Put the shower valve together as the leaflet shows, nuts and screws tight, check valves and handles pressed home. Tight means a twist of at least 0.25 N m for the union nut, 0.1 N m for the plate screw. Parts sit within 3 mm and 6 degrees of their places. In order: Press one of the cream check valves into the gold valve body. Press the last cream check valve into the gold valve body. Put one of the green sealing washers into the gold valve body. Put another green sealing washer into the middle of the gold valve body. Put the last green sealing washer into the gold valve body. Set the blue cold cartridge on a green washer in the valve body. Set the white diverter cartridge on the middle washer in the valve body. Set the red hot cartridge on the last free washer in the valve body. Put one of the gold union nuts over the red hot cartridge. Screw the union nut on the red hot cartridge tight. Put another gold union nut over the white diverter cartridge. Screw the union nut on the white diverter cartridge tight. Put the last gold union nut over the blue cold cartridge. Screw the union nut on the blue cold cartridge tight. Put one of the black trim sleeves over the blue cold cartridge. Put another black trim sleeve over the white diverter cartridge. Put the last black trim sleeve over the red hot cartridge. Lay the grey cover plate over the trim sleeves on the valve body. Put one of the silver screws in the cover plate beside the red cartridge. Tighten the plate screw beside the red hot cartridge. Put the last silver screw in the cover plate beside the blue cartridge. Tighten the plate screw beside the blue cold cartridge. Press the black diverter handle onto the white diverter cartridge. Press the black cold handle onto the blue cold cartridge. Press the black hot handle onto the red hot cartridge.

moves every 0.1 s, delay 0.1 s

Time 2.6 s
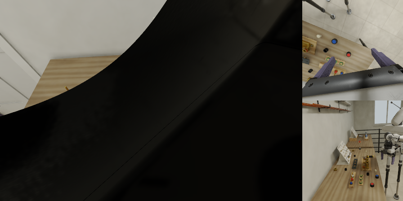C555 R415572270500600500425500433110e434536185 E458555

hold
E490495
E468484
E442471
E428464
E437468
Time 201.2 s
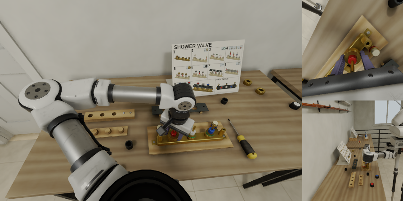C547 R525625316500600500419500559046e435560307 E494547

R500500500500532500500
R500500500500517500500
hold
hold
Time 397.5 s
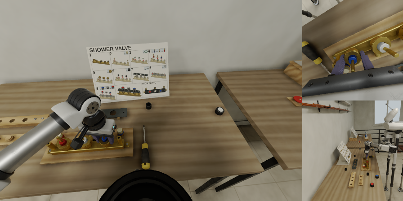C547 R454625312500600500401500512045e409573234 E494547

hold
hold
hold
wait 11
R500500500500493500500
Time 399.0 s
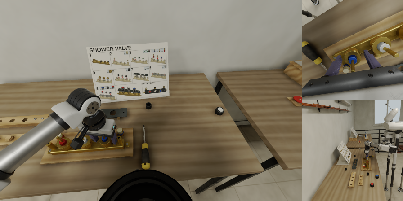C547 R454625312500600500401500512068e409573234 E494547

R500500500500481500500
R500500500500471500500
R500500500500467500500
R500500500500466500500
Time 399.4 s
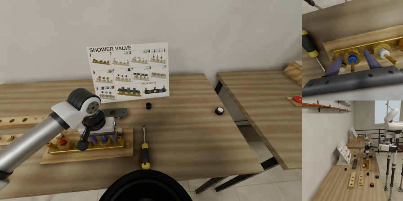C547 R454625312500600499401500490068e409572234 E494547

R500500500500467500500
R500500500500467500500
R500500500500467500500
R500500500500467500500
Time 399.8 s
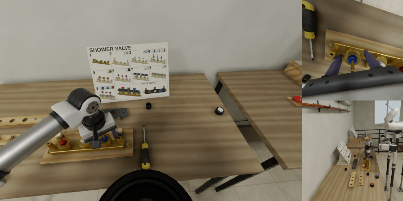C547 R454625312500600499416499446068e410569234 E494547

R500500501500467500500
R500500501500467500500
R500500500500467500500
R500500500500467500500
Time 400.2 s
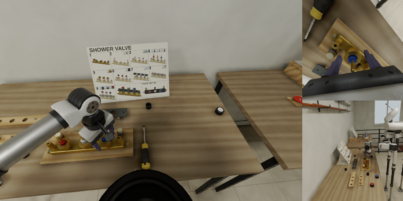C547 R454625312500600499454499411068e410566234 E494547

R501500500500467500500
R500500500500467500500
R500500500500467500500
R500500500501466500500
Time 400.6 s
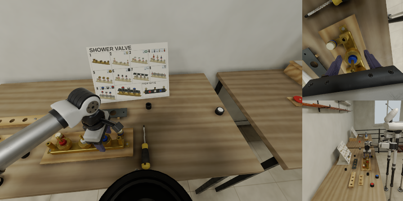C547 R454625312500600499499499400068e410563234 E494547

R501500500501466500500
R500500500500467500500
R500500500500467499500
R500500500500467500500
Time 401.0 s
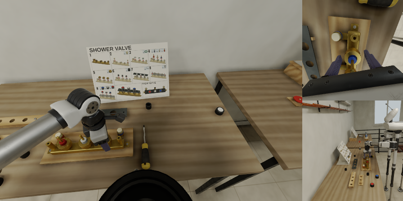C547 R454625312500600500544500410068e411560233 E494547

R500500500500467500500
R500500500500467500500
R499500500500467500500
R499500500500467500500
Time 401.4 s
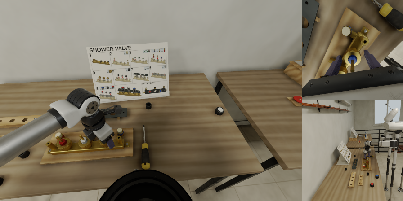C547 R454625312501600500580499439068e412557233 E494547

R500499500500467500500
R500500500500467500500
R500500500500474500500
R500500500500486500500
